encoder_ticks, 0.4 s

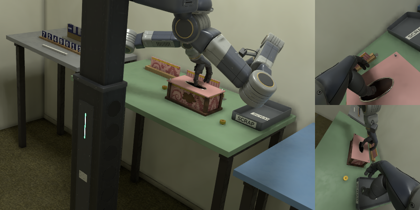R joints 78 62 -81 103 89 -76 -43, 423 -250 178, 0 0 -100, 45 89 0, 36, tips 14 21 124, 24 72 125, 6 73 125, -10 40 66, -22 39 59. L joints 18 47 -80 94 13 -85 66, 495 4 103, 0 0 -100, -100 0 0, 62, tips 15 -8 124, 24 -86 125, 6 -85 125, -10 -40 66, -22 -39 59. Torso joints 631. Base. Camera -1058 -1076 764, 70 60 -39, 68 -73 10
2931,2755,1121,3217,3061,1182,1554,36,14,21,124,24,72,125,6,73,125,-10,40,66,-22,39,59,2252,2588,1142,3113,2199,1079,2800,62,15,-8,124,24,-86,125,6,-85,125,-10,-40,66,-22,-39,59,631,0,0,2048

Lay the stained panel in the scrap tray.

2931,2755,1121,3217,3061,1182,1554,36,15,21,124,24,72,125,6,73,125,-10,41,66,-21,39,59,2256,2578,1134,3105,2189,1092,2802,62,15,-8,124,24,-86,125,6,-85,125,-10,-40,66,-21,-39,58,631,0,0,2048
